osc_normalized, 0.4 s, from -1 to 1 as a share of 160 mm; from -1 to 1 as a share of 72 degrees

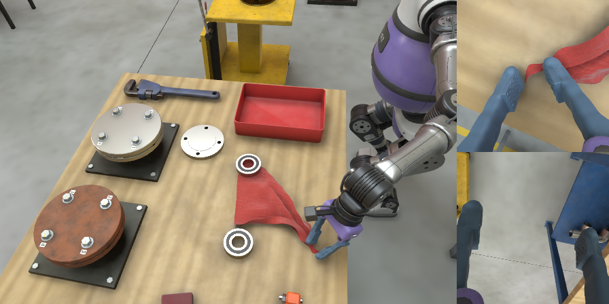R 445 5 200, 0 0 -100, 0 100 0, 100. L 370 884 19, 33 24 -91, 58 -81 0, 24. Camera 455 1271 809, 17 -62 -77, -98 -20 -6

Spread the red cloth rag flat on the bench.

[0.000, 0.000, 0.000, 0.000, 0.000, 0.000, -1.00, -0.062, 0.110, 0.251, 0.048, -0.054, 0.004, 0.46]
